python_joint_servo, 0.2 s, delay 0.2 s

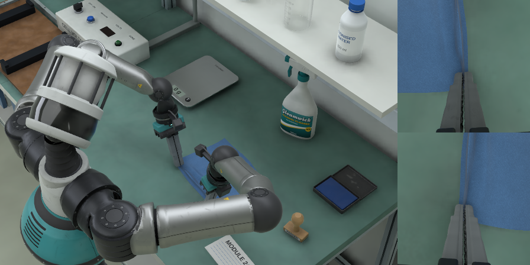R joints 92 35 -114 107 -91 51 -13, 381 -28 16, 3 30 -95, 99 -11 0, 2. L joints 97 48 -122 100 -71 50 -57, 399 138 16, -4 -34 -94, -99 11 0, 2. Torso joints 257. Camera -339 -921 1412, 43 56 -71, 78 -63 -2
right.servo_j([1.614, 0.603, -1.995, 1.867, -1.584, 0.884, -0.225])
right.gripper.move(0.002)
left.servo_j([1.700, 0.846, -2.130, 1.743, -1.233, 0.879, -0.989])
left.gripper.move(0.002)
torso.move(0.257)

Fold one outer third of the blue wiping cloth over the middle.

right.servo_j([1.653, 0.620, -1.976, 1.918, -1.567, 0.918, -0.196])
right.gripper.move(0.000)
left.servo_j([1.748, 0.882, -2.124, 1.803, -1.237, 0.915, -0.957])
left.gripper.move(0.000)
